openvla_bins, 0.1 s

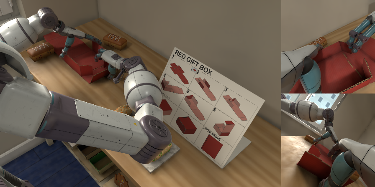R -182 -129 1436, -38 31 87, -54 -84 5, 87, tips 21 5 153, 30 112 155, 6 112 154. L -318 -209 1515, 7 83 55, -77 40 -50, 119, tips -12 30 137, 38 -177 119, 5 -191 124. Base. Camera 938, 0 -73 -68

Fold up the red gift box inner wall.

128 128 128 128 128 128 188 128 128 128 128 128 128 128 128 128 128 127 127 128 128 128 255 129 129 128 128 128 128 129 130 130 128 128 128
